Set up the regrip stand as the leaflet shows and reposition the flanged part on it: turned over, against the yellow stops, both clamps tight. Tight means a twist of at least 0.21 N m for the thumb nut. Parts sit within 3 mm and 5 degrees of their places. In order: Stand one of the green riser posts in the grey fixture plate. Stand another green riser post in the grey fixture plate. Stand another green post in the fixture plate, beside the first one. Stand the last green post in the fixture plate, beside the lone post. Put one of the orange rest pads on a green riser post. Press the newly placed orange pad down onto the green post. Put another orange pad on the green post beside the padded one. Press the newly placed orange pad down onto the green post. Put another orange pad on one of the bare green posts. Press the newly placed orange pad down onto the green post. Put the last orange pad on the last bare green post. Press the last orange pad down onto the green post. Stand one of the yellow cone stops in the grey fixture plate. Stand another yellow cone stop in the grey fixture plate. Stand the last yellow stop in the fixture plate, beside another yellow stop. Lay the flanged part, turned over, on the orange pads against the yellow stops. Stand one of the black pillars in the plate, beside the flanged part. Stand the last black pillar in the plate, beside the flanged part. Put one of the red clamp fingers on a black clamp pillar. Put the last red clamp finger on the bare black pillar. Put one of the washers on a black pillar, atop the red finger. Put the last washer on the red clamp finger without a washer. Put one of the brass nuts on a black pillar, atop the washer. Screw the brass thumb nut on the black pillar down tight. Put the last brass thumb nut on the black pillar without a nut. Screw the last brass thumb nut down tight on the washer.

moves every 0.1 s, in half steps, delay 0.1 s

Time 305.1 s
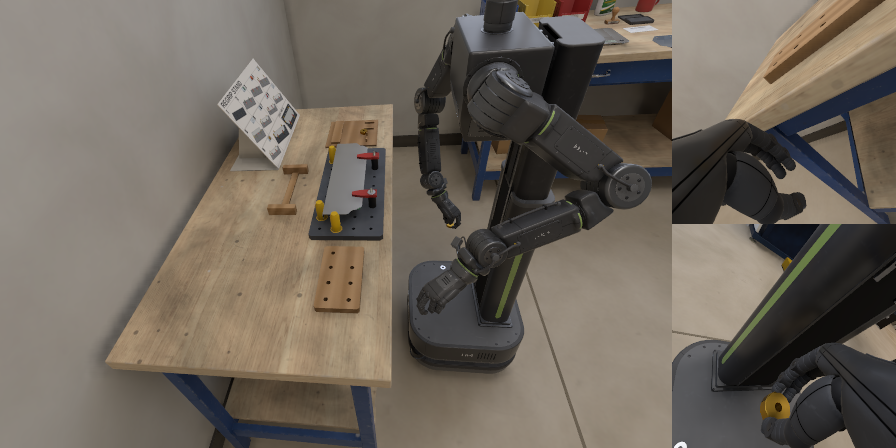C542 R589757516500600500567500426022t513521604i520555605m506556605r491535548l482535543e572651571 L537692379484598493591517538022t513478604i520443605m505443605r492466555l482467550e635630404

R500560502e501558496 L500560500e498558502
R500556502e500556500 L500556500e500556500
R500554500e500556500 L500554502e500556500
R500556500e500556500 L500556502e500556500
R500554500e500554502 L500554500e500554500
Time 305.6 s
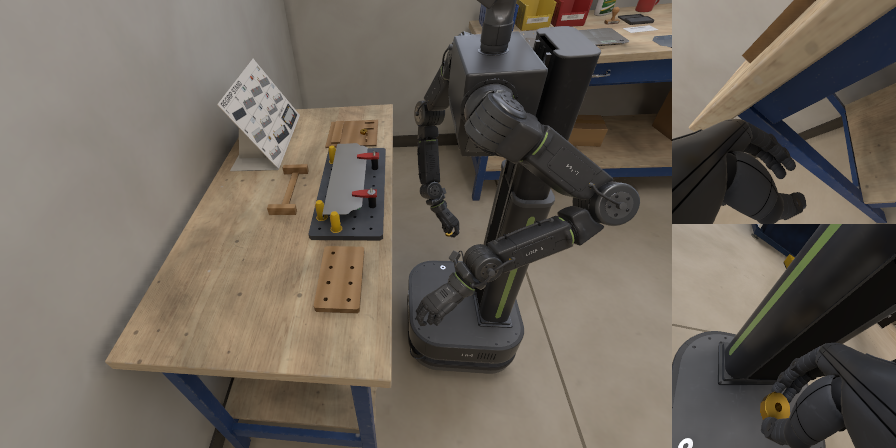C542 R589771517500600500567500426022t513521604i520555605m506556605r491535548l482535543e573663570 L537706379484598493591517538022t513478604i520443605m505443605r492466555l482467550e635642405

R500554500e500556500 L500554500e500556500
R500552500e500554502 L500552500e500554500
R500552500e500554502 L500552500e500554498
R500554500e500554500 L500554500e500554500
R500554500e500554500 L500554500e500554500
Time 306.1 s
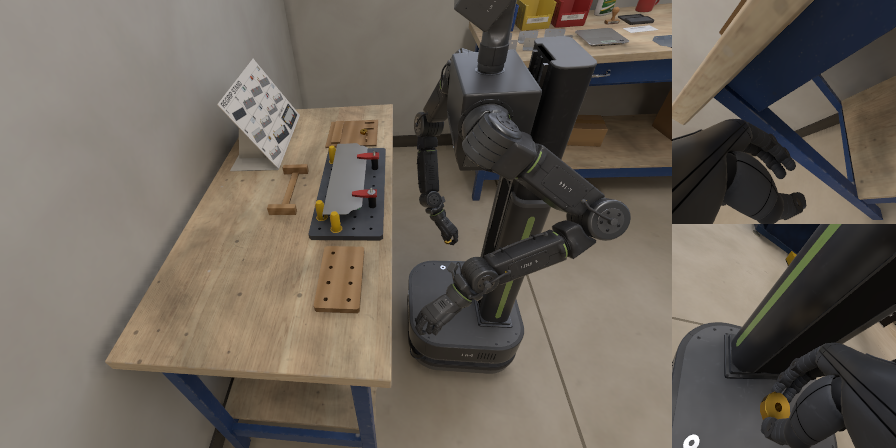C542 R589782517500600500567500426022t513521604i520555605m506556605r491535548l482535543e573674570 L537717379484598493591517538022t513478604i520443605m505443605r492466555l482467550e635653405

R500552500e500554500 L500552500e500554500
R500554500e500554500 L500554500e500554500
R500552502e500554500 L500552500e500554500
R500554500e500554498 L500554500e500554500
R500552500e500552500 L500552500e500552500
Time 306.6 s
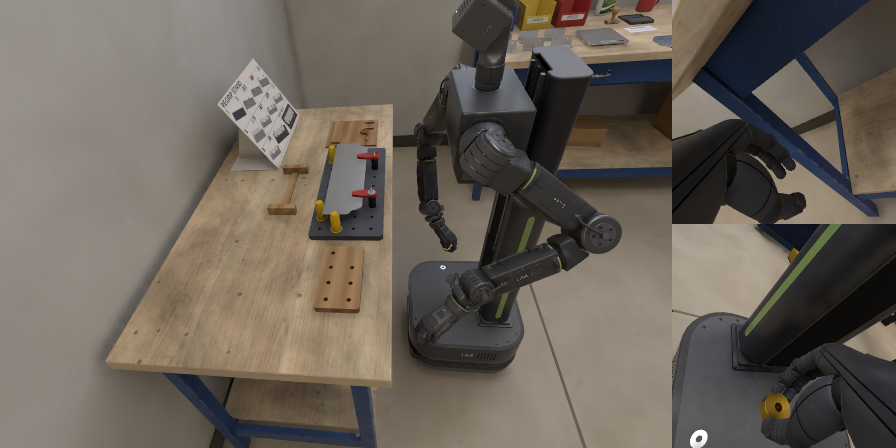C542 R589792517500600500567500426022t513521604i520555605m506556605r492535548l482535543e573686570 L537727379484598493591517538022t513478604i520443605m505443605r492466555l482467550e635664405

R500552500e500554500 L500554500e500552500
R500552500e500554500 L500552500e500554500
R500552500e498554502 L500552500e500554498
R500556500e500556500 L500554500e500556500
R500554502e500556500 L500554500e500556500
